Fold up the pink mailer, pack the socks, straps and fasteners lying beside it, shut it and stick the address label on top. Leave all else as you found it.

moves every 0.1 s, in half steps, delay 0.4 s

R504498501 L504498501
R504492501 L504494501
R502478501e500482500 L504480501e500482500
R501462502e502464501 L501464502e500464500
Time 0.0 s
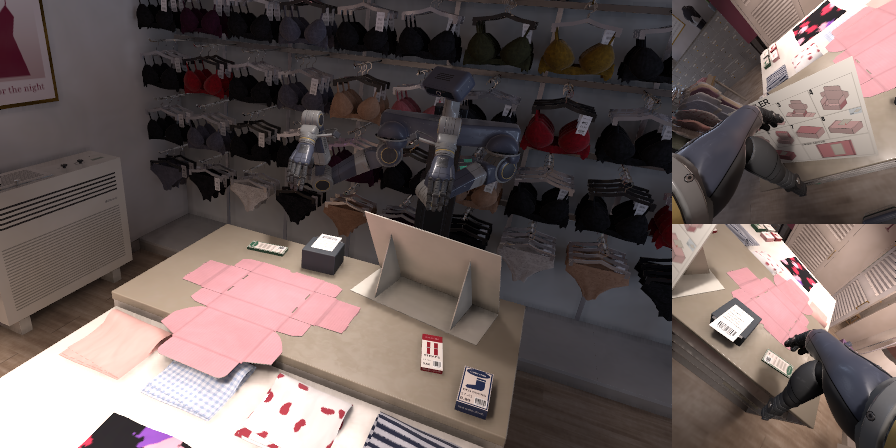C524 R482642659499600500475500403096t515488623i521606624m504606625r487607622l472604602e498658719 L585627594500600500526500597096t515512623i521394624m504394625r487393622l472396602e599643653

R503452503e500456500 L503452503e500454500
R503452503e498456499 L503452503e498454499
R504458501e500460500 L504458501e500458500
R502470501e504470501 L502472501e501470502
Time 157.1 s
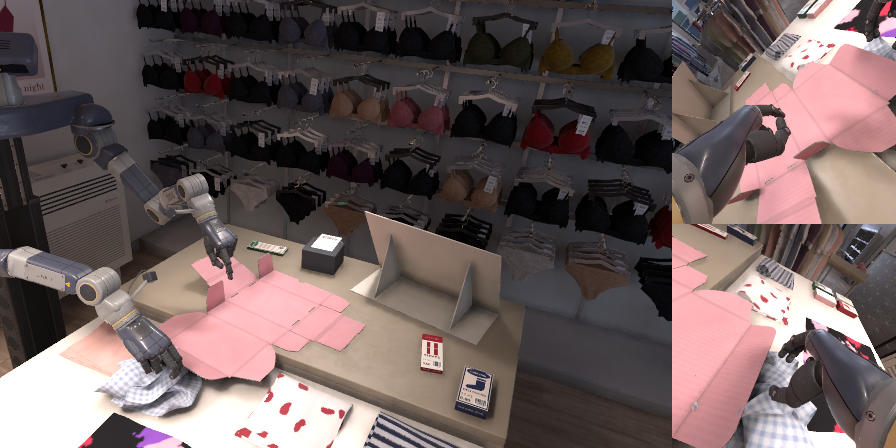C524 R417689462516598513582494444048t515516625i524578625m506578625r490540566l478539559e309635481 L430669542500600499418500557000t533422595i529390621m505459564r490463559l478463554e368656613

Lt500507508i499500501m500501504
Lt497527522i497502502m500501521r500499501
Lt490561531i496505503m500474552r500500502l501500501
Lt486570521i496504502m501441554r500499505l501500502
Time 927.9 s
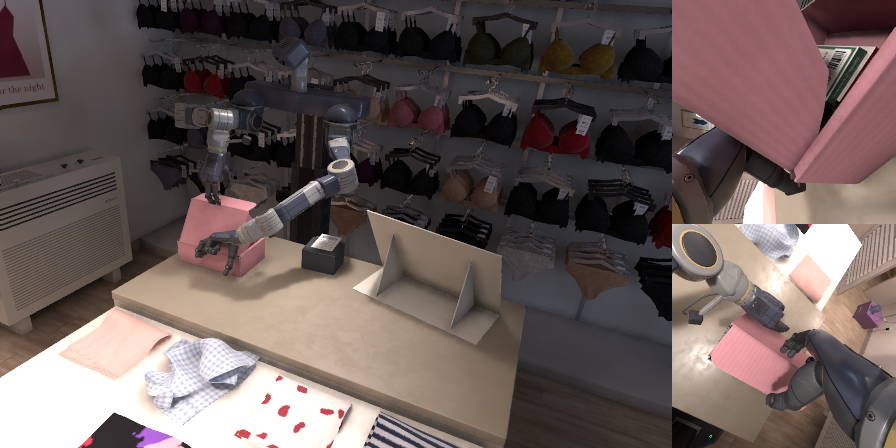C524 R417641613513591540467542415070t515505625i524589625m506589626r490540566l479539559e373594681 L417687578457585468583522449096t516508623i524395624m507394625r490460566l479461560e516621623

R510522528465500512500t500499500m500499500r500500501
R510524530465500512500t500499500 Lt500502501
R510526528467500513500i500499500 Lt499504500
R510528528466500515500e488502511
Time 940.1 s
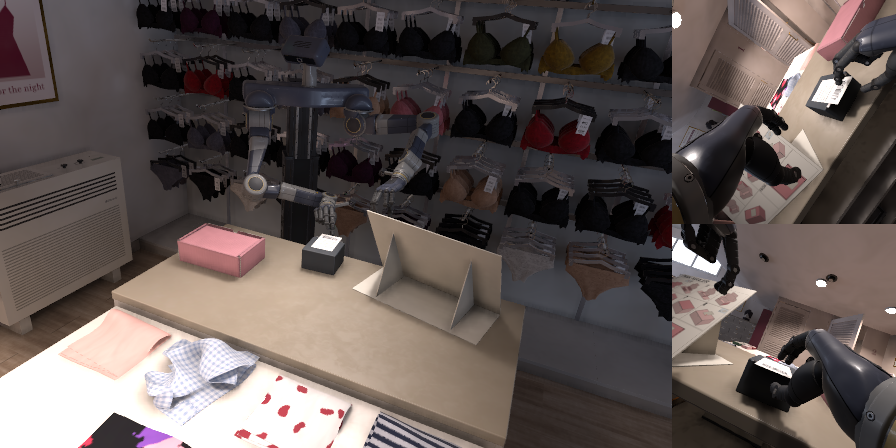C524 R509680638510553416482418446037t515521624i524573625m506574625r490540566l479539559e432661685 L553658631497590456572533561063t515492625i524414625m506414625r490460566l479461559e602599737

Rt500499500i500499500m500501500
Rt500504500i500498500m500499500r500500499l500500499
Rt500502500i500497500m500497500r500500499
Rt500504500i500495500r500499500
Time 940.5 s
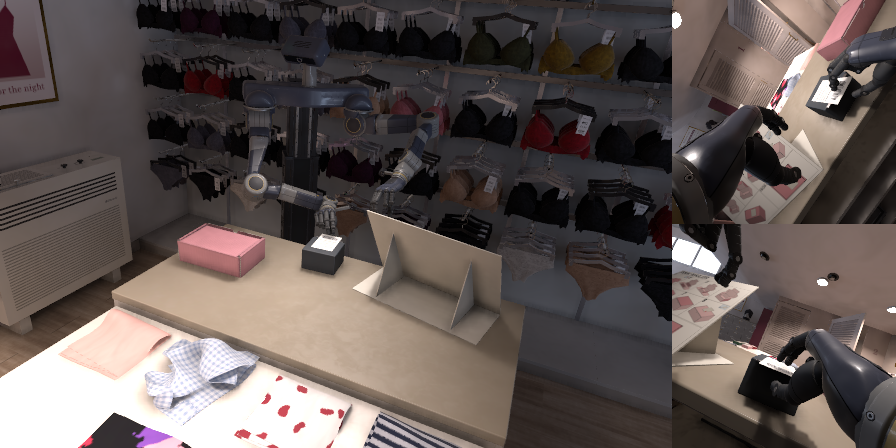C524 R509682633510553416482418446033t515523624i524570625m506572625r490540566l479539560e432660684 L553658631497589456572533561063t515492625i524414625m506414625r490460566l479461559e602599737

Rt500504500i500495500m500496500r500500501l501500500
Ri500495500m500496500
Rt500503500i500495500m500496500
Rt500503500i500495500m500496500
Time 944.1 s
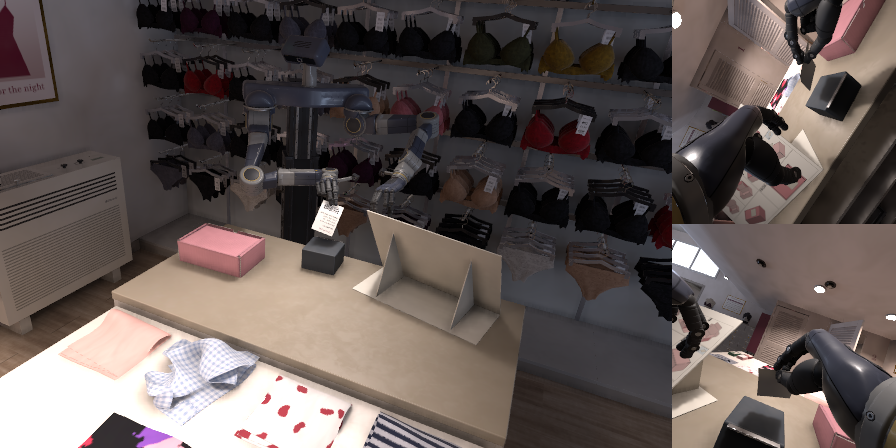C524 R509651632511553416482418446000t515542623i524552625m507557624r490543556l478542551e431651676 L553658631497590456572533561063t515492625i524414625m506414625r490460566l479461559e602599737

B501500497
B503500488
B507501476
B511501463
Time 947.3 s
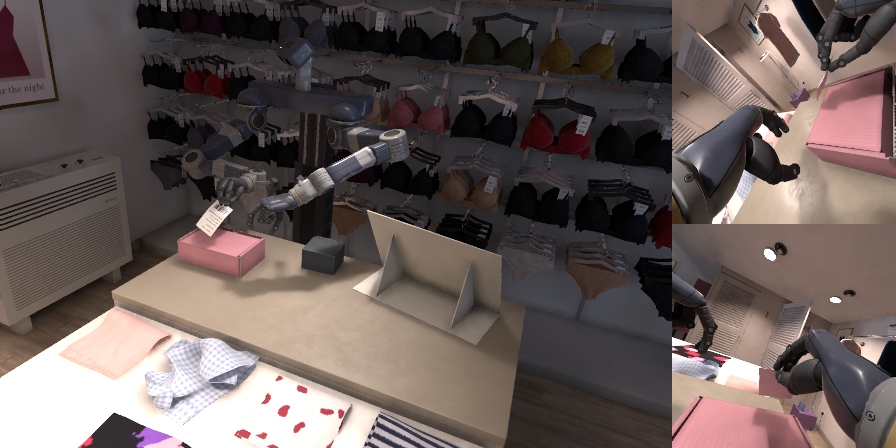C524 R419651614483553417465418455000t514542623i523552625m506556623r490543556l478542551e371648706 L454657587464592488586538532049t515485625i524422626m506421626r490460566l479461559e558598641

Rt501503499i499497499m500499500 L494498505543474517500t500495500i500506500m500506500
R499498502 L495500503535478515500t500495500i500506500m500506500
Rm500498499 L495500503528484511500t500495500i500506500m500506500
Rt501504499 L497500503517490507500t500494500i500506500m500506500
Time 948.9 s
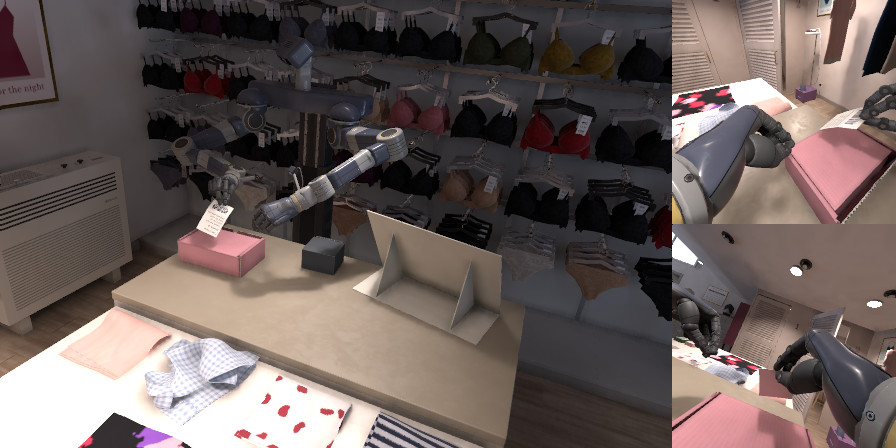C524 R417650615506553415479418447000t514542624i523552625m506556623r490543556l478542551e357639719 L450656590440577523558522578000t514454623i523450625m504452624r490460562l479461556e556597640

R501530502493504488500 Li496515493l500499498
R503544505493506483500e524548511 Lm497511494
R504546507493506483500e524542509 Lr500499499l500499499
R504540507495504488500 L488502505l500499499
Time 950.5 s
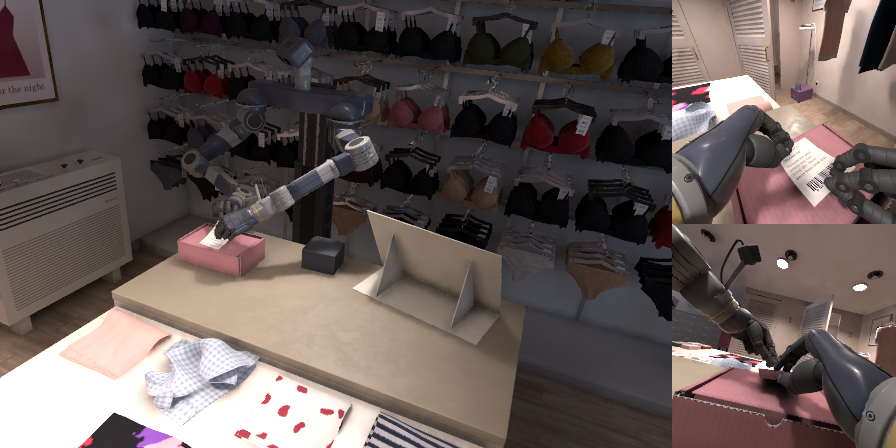C524 R419671619509547412466419453000t514542624i523552625m506556623r490543556l478542551e365654725 L417671597440577523559522578000t516454623i522448626m507452624r490457556l478458551e530603629

Rt500501500i500499500m500501500 L501512502
Rt500499500i500502500m500502500
Rt501497500i500503500m500504500
Rt501496500i500505500m500504500 Lm498510494
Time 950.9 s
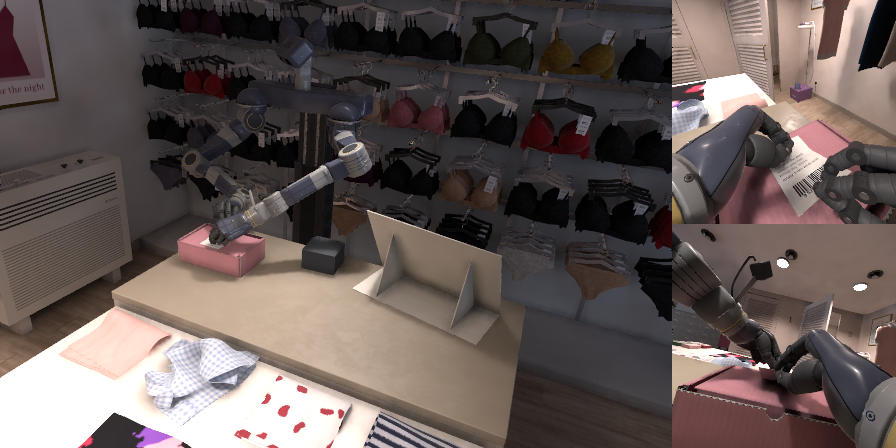C524 R419672619509547412466419453000t514541624i523552625m506556623r490543556l478542551e365654725 L413676599440577523558522578000t516454623i522448626m507452624r490457556l478458551e525608628

Rt501490500i500512500m500509501r500499502l500499501
Rt501486500i500512500m500510501r500500504l501497503
Rt502486500i500509500m500506502r500499504l500499503 Lm498510495
Rt503490500m500501501l501499505
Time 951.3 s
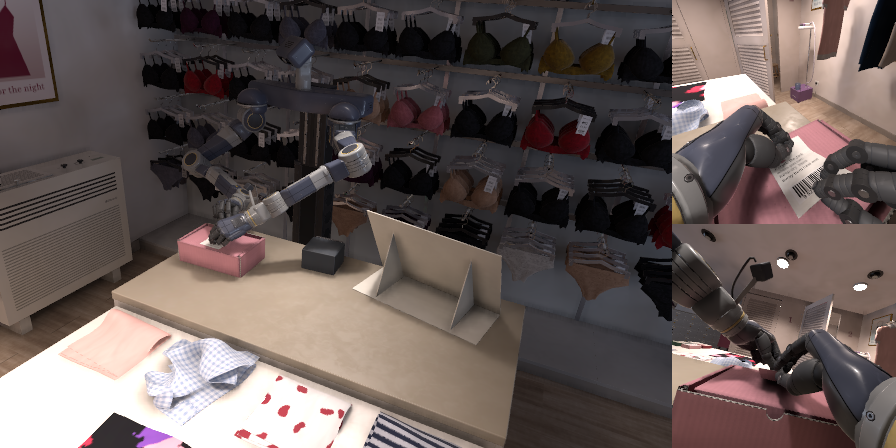C524 R420672619509547412466419453003t514539624i523554625m506559623r490543556l478542551e365654725 L413677599440577523558522578000t516454623i522448626m506453623r490457556l478458551e525609628

Rr500497504
Rt504497500r500498504l501499504
Rt504499500l500500502
R505496510i500501500m500501500r500500502l500500502
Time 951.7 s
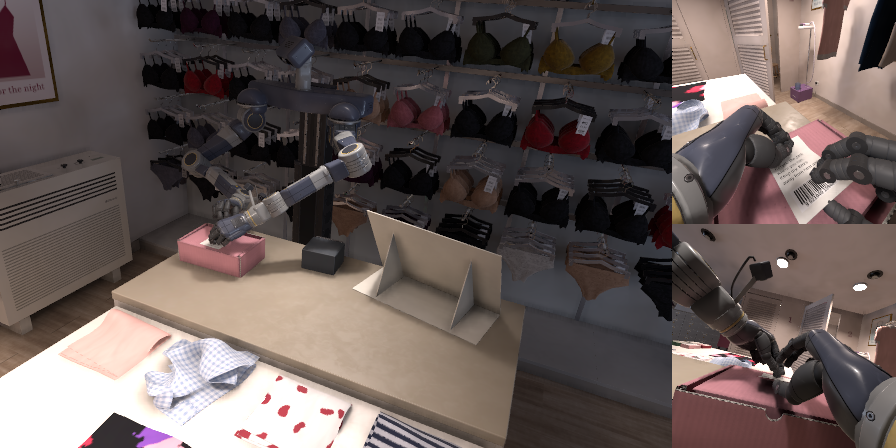C524 R419672619509547412466419453028t513524624i523567625m506568625r490542560l478540554e365654725 L413677599440577523558522578000t516454623i522448626m507453623r490457556l478458551e525609628

R502496520t500503501r500500502e494496506
R500496534t499502501i500502500m500503500e489494515
R497492545502500501500t498502500
R484478547509496505500t499499500i500503500m500503500
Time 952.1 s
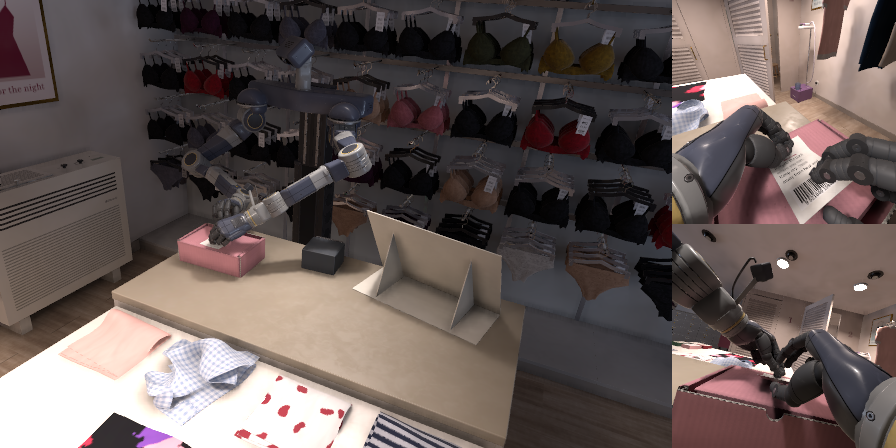C524 R420672619509547412466419453031t516521624i523567625m506567625r490540564l478539559e365654725 L413677599440577523558522578000t516454623i522448626m506453623r490457556l478458551e525609628

R461462540519492508500
R443448537528490511500t500497500i500503500m500503500e433398540 L505508510
R433438534532490512500e430362537 L510508522
R432436532531488514500t500497500i500503500m500503500e442338539 L512510535
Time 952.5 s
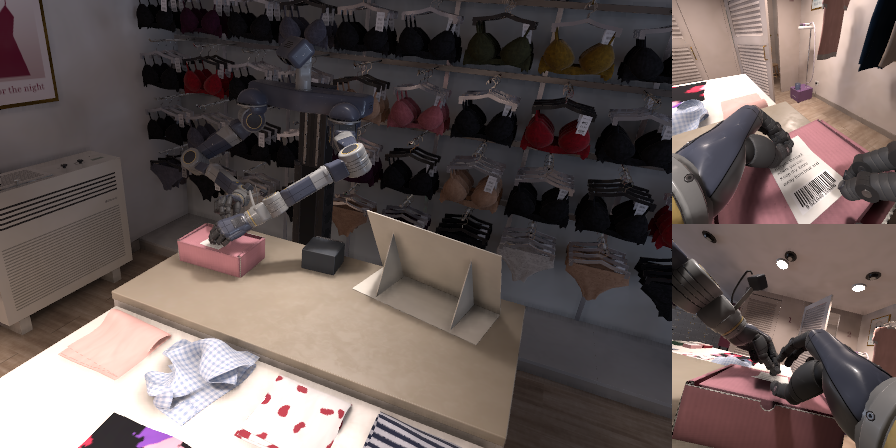C524 R419670627509549413466419451031t515524624i523569625m506570625r490540566l478539560e363653729 L413677599440577523558522578000t516454623i522448626m506453623r490457556l478458551e525609628

R436440533531488514500e463324541 L516512543m498511494
R444448533528492511500t500498500i500502500m500502500e486334540 L516512543e510504501
R458458527522494509500e503364532 L517510541e515502500
R474472517515496507500e508406521 L514510542t503476488e512502502
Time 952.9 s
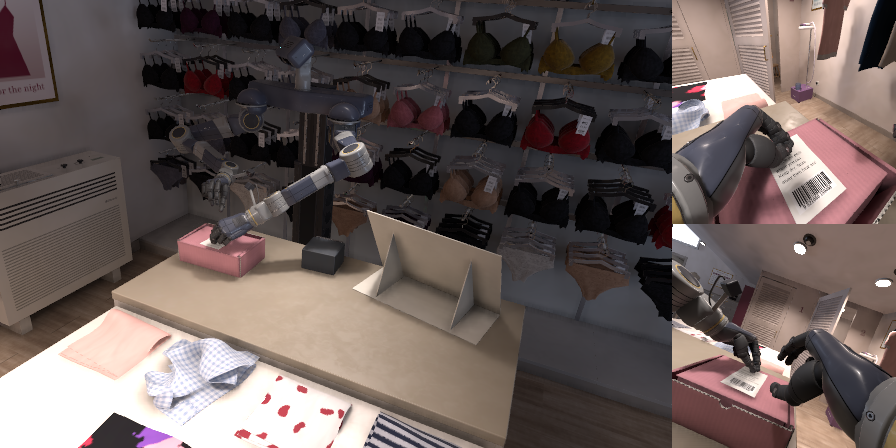C524 R406659635510566426477429434037t515521624i523572626m506573625r490540566l478539560e349632738 L414677601440577522558523578000t516454623i522448626m507452624r490457556l478458551e526608628

R488486507e506456506 L516512543
Re502492499 L517510541
R500500500500500500500 L515508540t503477488m498511494
Re501500496 L516508538t503478489i498515493e515508505
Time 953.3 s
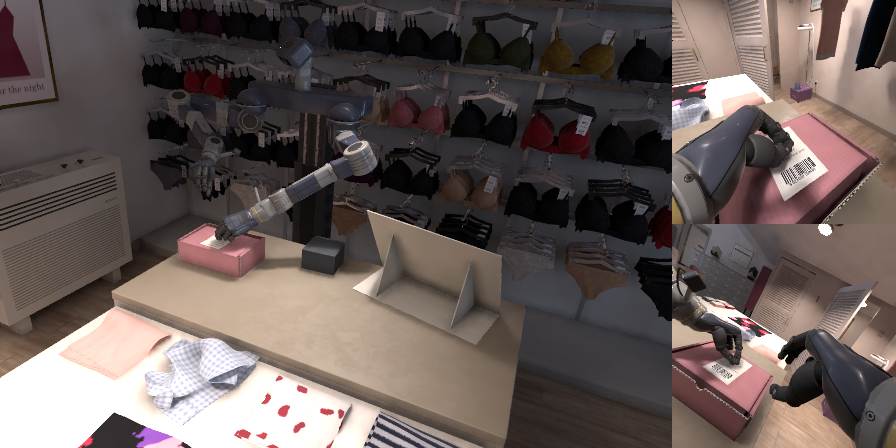C524 R395649642508580440487441420041t515519624i524575626m506575625r490540566l478539560e345598747 L416677608440577522558523578000t516454623i522448626m507452624r490457556l478458551e529607628

L516508538t503476488i498516493e513512504
L516498530t503482491i499513494m500509495r500500499
L513476512t503478489i497515493m500511494
L522452488501498498500t502481490i496513494m499509494r500500501
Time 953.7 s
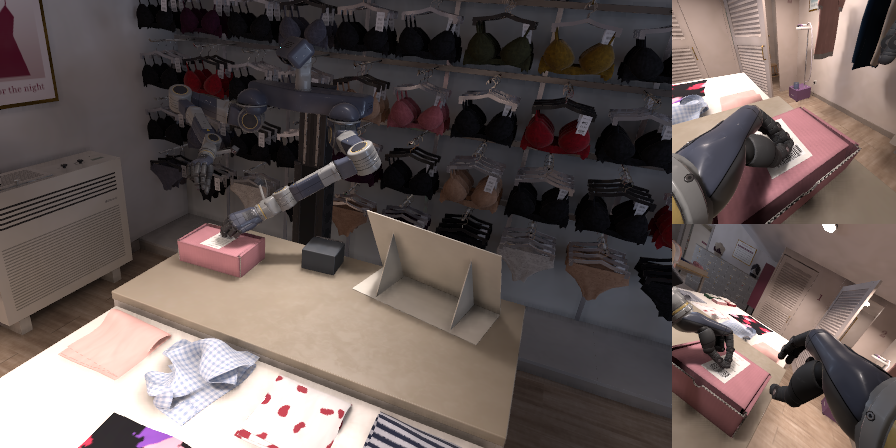C524 R394649642508581441488443419042t515519624i524575626m506575625r490540566l478539560e346592748 L419677615440577522558523578000t515453623i522448626m506452624r490457556l478458551e533607629

L546442466499498498500t500492496i497506497m499503497r500500503l500500502
L570448450499496498500t500507501i500496500m501493501r500502507l501502506
L584456444497496497500t500518502i500489500m501487502r500502505
L573468453497496497500i500490501m501488502r500501503l500501503
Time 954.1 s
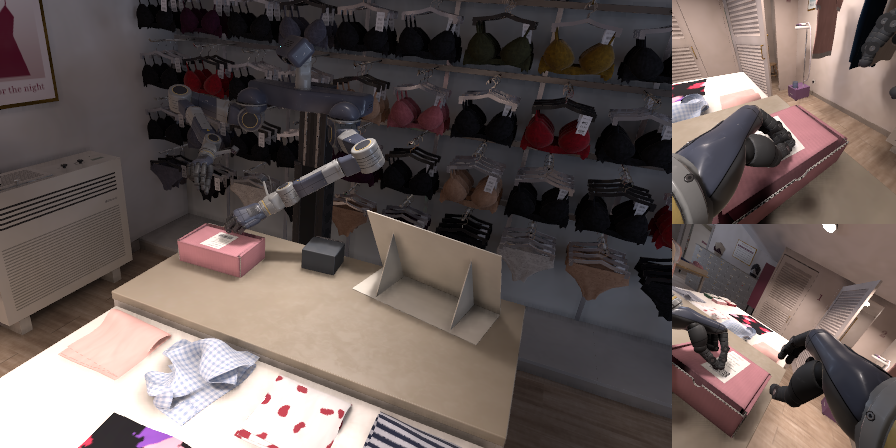C524 R394649642508581441488443419042t515519624i524575626m506575625r490540566l478539560e346592748 L422674619441577523558522578000t516452622i524449625m506452624r490457556l478458551e536605630

L539484476i499493500m501488502r500500502l500500502
Lt499505501r500500502
Lr500500502l500500502
Lr500500502
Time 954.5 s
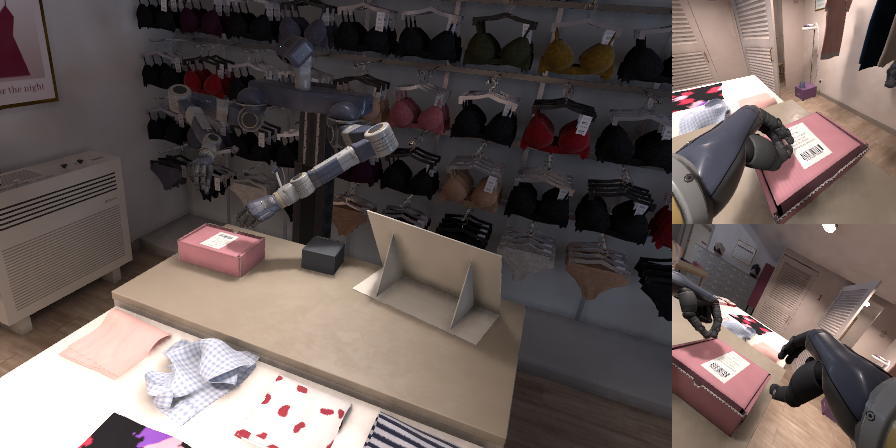C524 R394649642508581441488442419042t515519624i524575626m506575625r490540566l478539560e346592748 L435664610442579520557522579000t517457622i524444625m505449623r490459562l479460556e546592635

Ll500500501
Lr500501501
Lr500501501
Ll501501501
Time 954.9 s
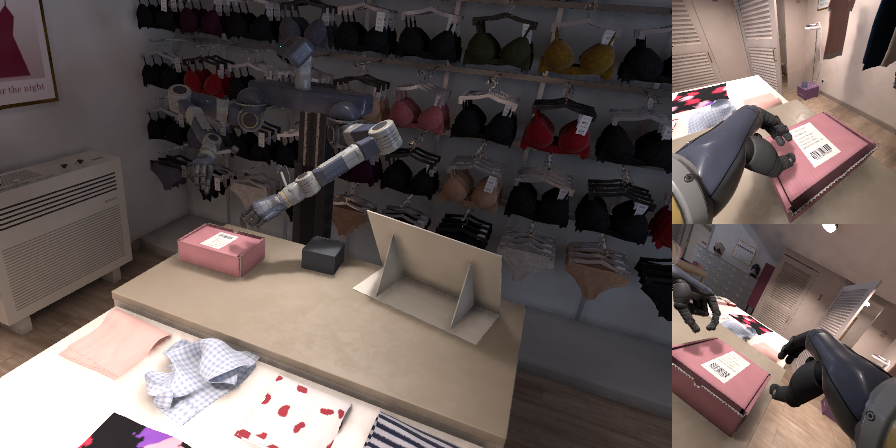C524 R394649642508581441488442419042t515519624i524575626m506575625r490540566l478539560e346592748 L439662606442579519556522580018t515470624i523437625m506437625r490459564l478460558e549590637

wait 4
Le500504500
Le496500499
Le494496500
Le504514499
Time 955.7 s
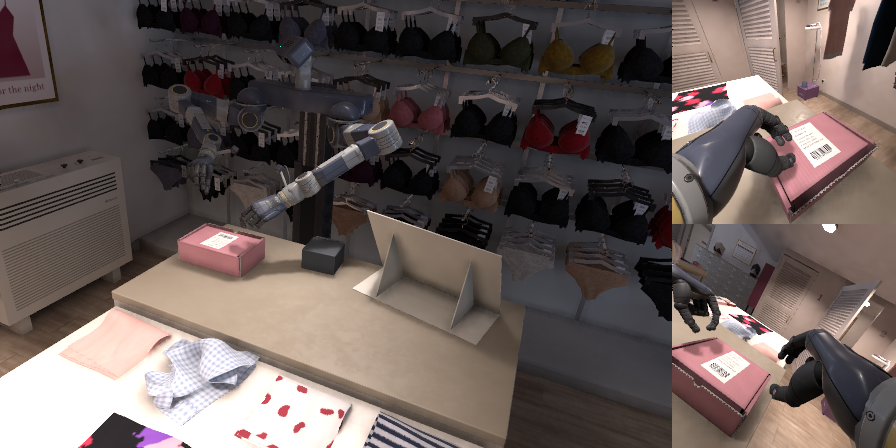C524 R394649642508581441488442419042t515519624i524575626m506575625r490540566l478539560e346592748 L439662606442579519556522580018t515470625i523437625m506437625r490460566l479461560e549590637

Le496502499
Le496500499
Le529562502
Le544598507
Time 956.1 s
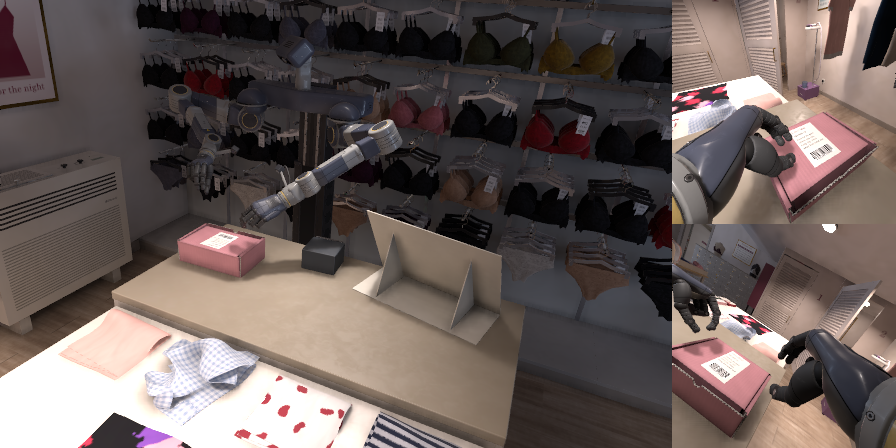C524 R394649642508581441488442419042t515519624i524575626m506575625r490540566l478539560e346592748 L439662606442580519556522580018t515470625i523437625m506437625r490460566l479461560e549590637

Le506520500
Le501508498
Le500506500
L507496496t500504500i500496500m500496500
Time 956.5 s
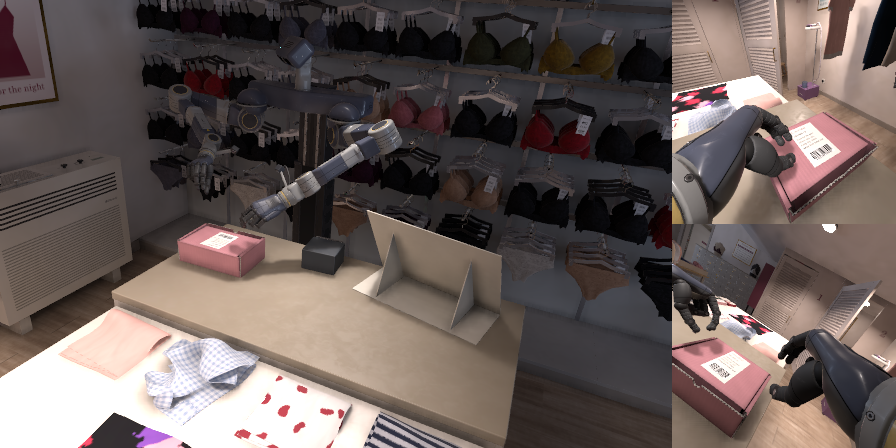C524 R394649642508581441488442419042t515519624i524575626m506575625r490540566l478539560e346592748 L439662606442580519556522580018t515470625i523437625m506437625r490460566l479461560e549590637

L501498502
hold
hold
Li500499500
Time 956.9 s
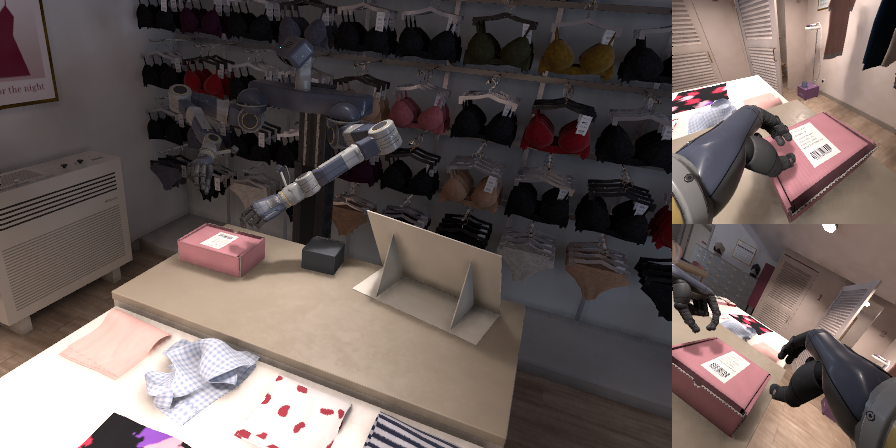C524 R394649642508581441488442419042t515519624i524575626m506575625r490540566l478539560e346592748 L439662606442579519556522580018t515470625i523437625m506437625r490460566l479461560e549590637

hold
hold
hold
hold
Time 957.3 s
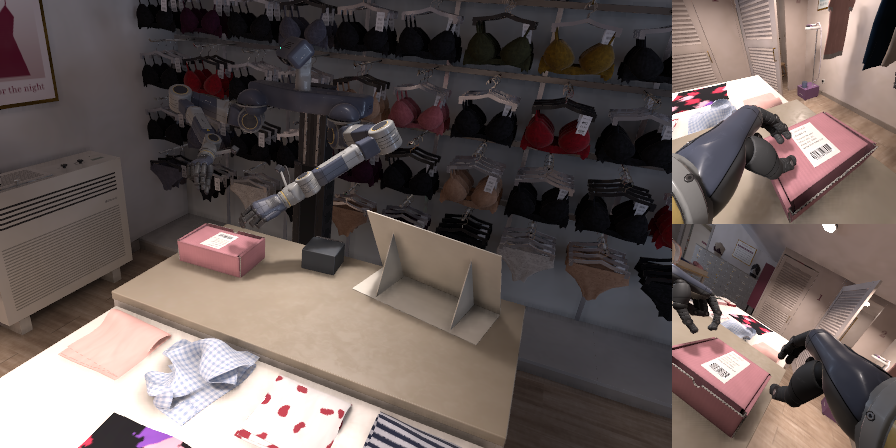C524 R394649642508581441488442419042t515519624i524575626m506575625r490540566l478539560e346592748 L439662606442579519556522580026t514474624i523432625m506433625r490460566l479461560e549590637

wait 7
Le502510499
Le504512499
Le504512499
Le504514499
Le506516500
Le509520498
Le500504500
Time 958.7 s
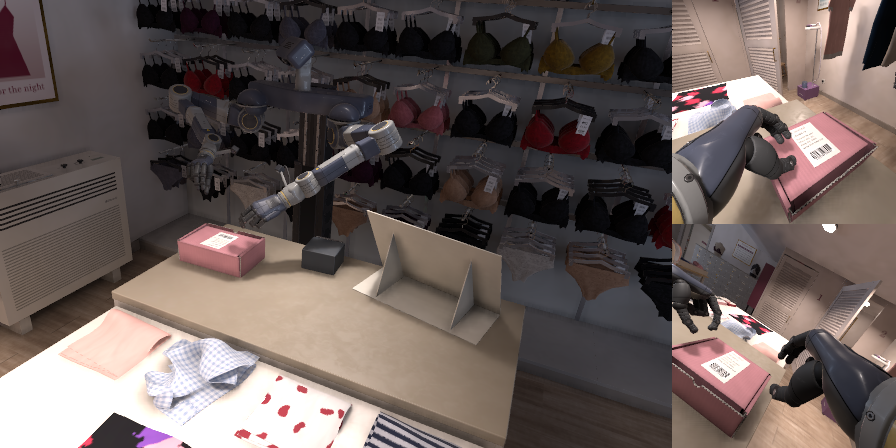C524 R394649642508581441488442419042t515519624i524575626m506575625r490540566l478539560e346592748 L439662606442579519556522580027t514474624i523432625m506433625r490460566l479461560e549590637

Le500504500
Le500504500
Le500504500
Le499504498
R497498503t500496500i500504500m500504500 L502498499t501504500i500496500m500496500e498502499
R479488506t500489500i500511500m500510500 L512486489t501505500m500495500
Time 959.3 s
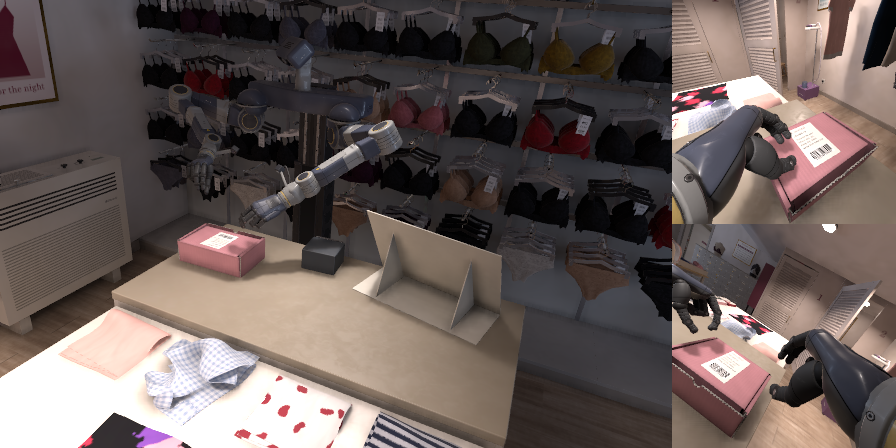C524 R394649642508581441488442419042t515519624i524575626m506575625r490540566l478539560e346592748 L439662606442579519556522580027t514474624i523432625m506433625r490460566l479461560e549591637

R501498502t500497500i500503500m500503500 L501498502t500503500
R515504500t500492500i500508500m500508500 Lt500509500i500491500m500490500
Rt500486500i500514500m500514500 Lt500510500i500490500m500490500
hold
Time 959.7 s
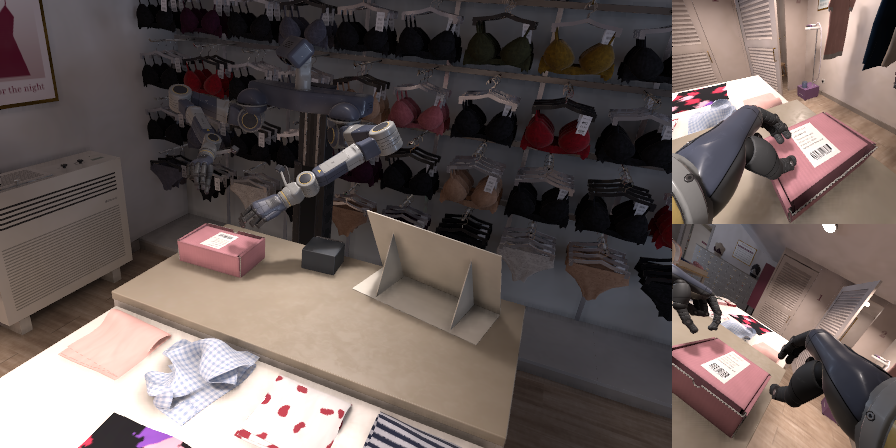C524 R393649642508581441488442419043t515518624i524576626m506576625r490540566l478539560e346592749 L440662606442579519556522580028t515475625i523431625m506432625r490460566l479461560e550591637

hold
hold
R501494502e499494496 L501494502t500501500e499498498
R501484502e499482496 L501484502e499486498
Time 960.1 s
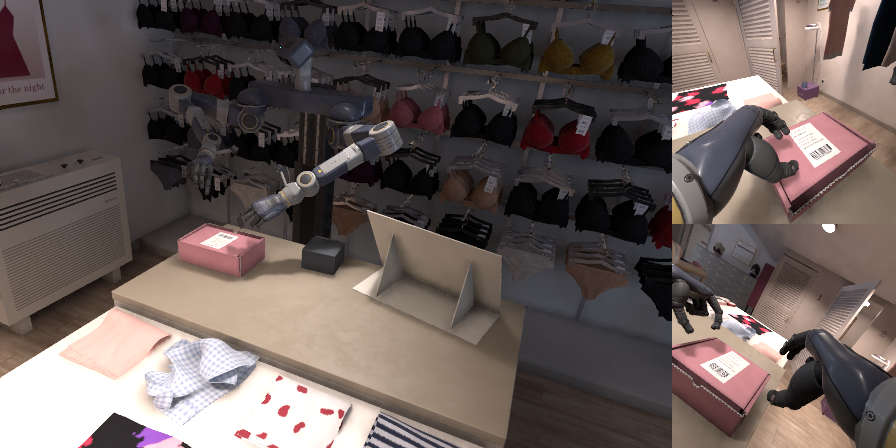C524 R393648642508581441488442419067t515506625i524588626m506588625r490540566l478539560e346592749 L440662606442579519556522580048t515484625i524422625m506421625r490460566l479461560e549591637

R501470502e501470498 L502470501e496470499
R501456502e502458499 L501458502e494456500
R501448502e502450499 L501448502e494446500
R501450502e501452498 L501450502e496450499
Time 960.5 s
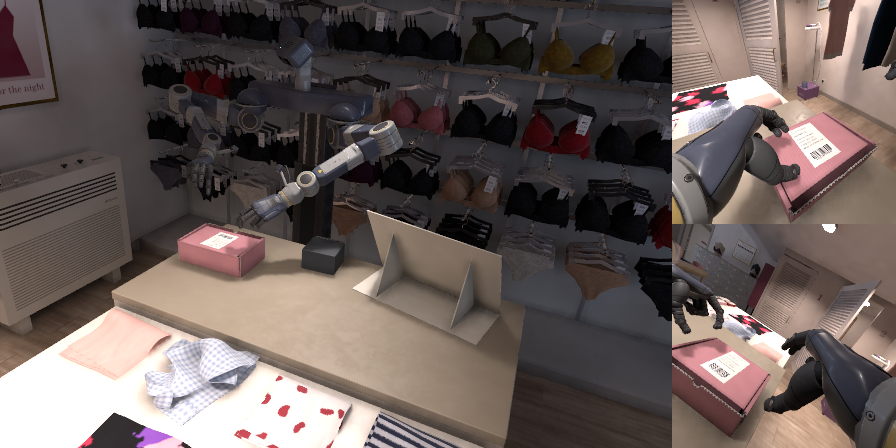C524 R393648642508581441488442419084t515498624i524596626m506596625r490540566l478539560e346592749 L440662606442579519556522580054t515488625i524419625m506418625r490460566l479461560e550591637

R501454502e501456498 L501454502e496456499
R500460500e499462498 L499460502e496460499
R502462501e499464498 L499462502e496462499
R501464502e499466498 L501464502e499464498
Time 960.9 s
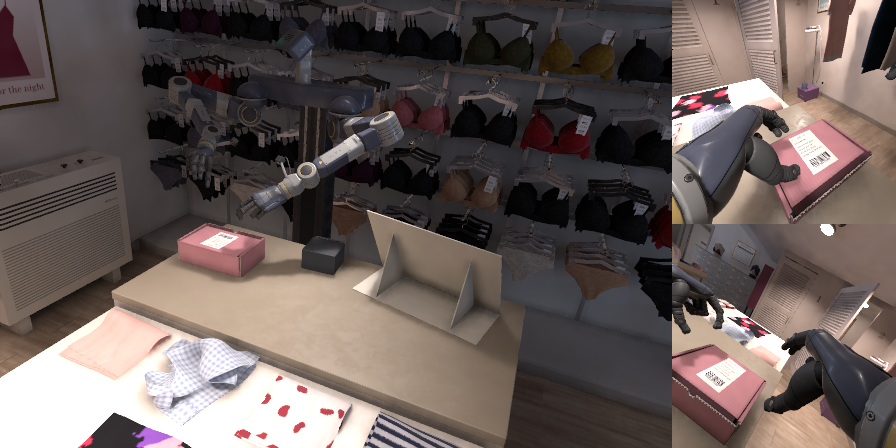C524 R393639642508581441488442419084t515498624i524596626m506596625r490540566l478539560e346583749 L440653606442579519556522580055t515488625i524419625m506418625r490460566l479461560e549582638

R501458502e499462498 L501460502e499460498
R501458502e499460498 L501458502e499460498
R501466502e497468495 L501464502e499468498
R501480502e497482495 L502478501e499482498
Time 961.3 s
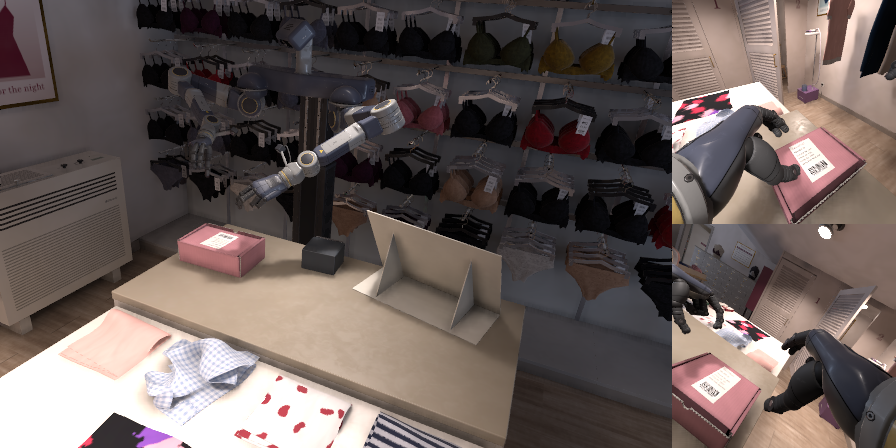C524 R393630642508581441488443419084t515498624i524596626m506596625r490540566l478539560e347574749 L439644606442579519556522580055t515488625i524419625m506418625r490460566l479461560e549572638

L502494501e499494498
Le496498499
hold
hold
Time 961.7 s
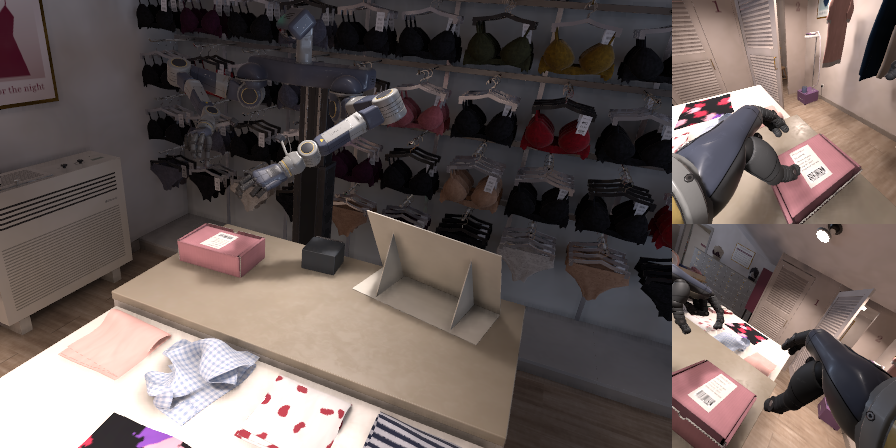C524 R393623642508581441488442419084t515498624i524596626m506596625r490540566l478539560e346565749 L439636606442579519556522580055t515488625i524419625m506418625r490460566l479461560e549564637

hold
hold
hold
hold
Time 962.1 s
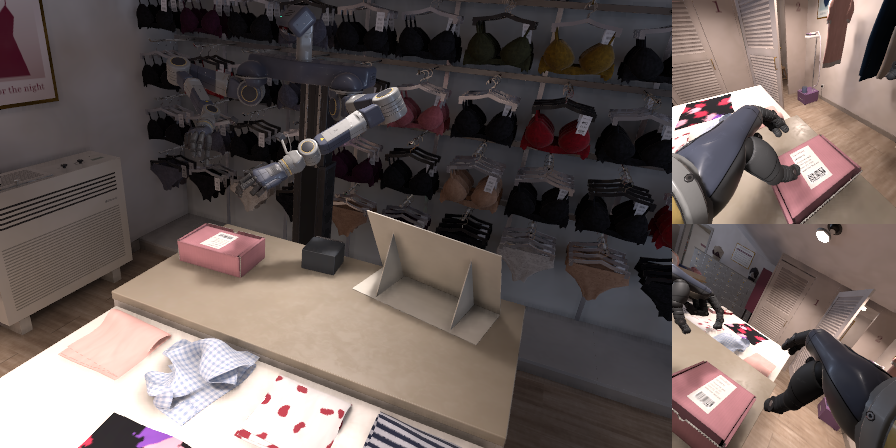C524 R393621642508581441488442419084t515498624i524596626m506596625r490540566l478539560e346565749 L440635606442579519556522580055t515488625i524419625m506418625r490460566l479461560e550564637

hold
hold
hold
hold
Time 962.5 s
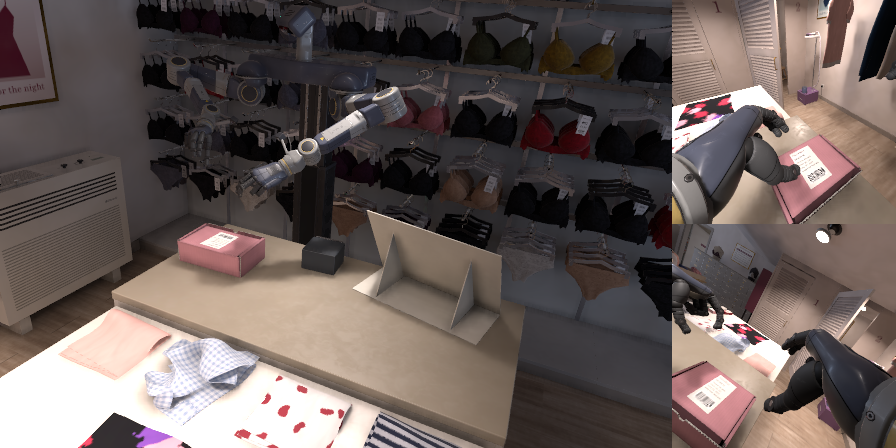C524 R393621642508581441488442419084t515498624i524596626m506596625r490540566l478539560e346564749 L440635606442579519556522580055t515488625i524419625m506418625r490460566l479461560e550564637

L501498502
hold
hold
hold
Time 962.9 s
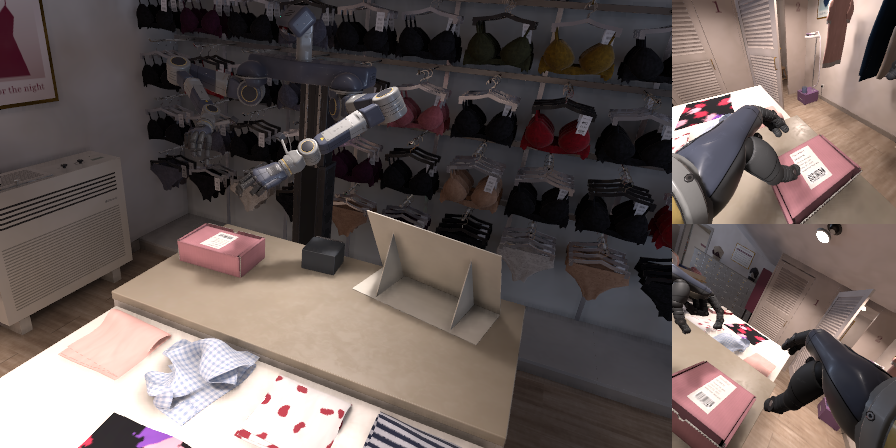C524 R393621642508581441488442419084t515498624i524596626m506596625r490540566l478539560e346564749 L440635606442579519556522580055t515488625i524419625m506418625r490460566l479461560e550564637

done
